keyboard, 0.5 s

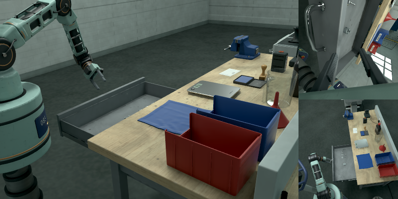R -283 544 1447, 55 52 -66, 66 -75 -3, 50. Camera 701, -2 41 91, 100 4 0

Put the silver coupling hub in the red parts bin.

> d59 f5 s55 k4 q5 j19 z6
